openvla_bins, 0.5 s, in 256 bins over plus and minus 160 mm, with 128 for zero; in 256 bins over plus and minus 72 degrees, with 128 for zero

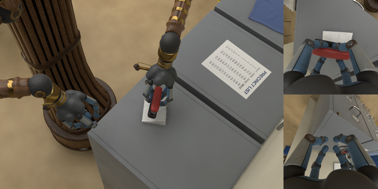R -205 100 1310, 49 46 74, 69 -72 -1, 30, tips 0 -25 179, 25 0 179, 0 25 179, -25 0 179. L 62 19 1427, -17 77 62, -63 -57 53, 32, tips 0 20 176, 25 1 175, -3 -32 176, -25 -2 177. Camera 1362, 4 -46 -89

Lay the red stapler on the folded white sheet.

126 128 128 128 128 128 39 128 128 128 128 128 128 128 128 128 128 128 128 135 136 145 128 128 127 22 128 128 128 128 128 128 128 128 128 128 128 128
